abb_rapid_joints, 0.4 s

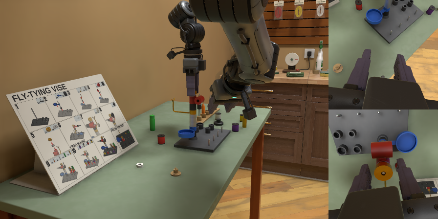R joints 50 46 -87 117 -78 -35 -21, 300 -191 199, -1 0 -100, 4 100 0, 45. L joints 19 53 -108 125 29 -26 18, 174 36 199, 38 -67 -64, -87 -49 0, 42. Torso joints 707. Base. Camera 58 954 424, 29 -93 -24, -96 -29 -3
T_ROB_R: MoveAbsJ [50.3,45.8,-86.5,117.0,-78.4,-35.3,-21.2], vmax, fine, tool0;
T_ROB_R: g_MoveTo 45.5;
T_ROB_L: MoveAbsJ [18.7,52.7,-107.6,124.7,29.5,-25.7,17.7], vmax, fine, tool0;
T_ROB_L: g_MoveTo 41.5;
Set_torso [706.8];
Set_base [0.0,0.0,0.0];

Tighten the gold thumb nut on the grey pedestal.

T_ROB_R: MoveAbsJ [51.1,45.6,-87.5,116.9,-78.1,-35.1,-33.4], vmax, fine, tool0;
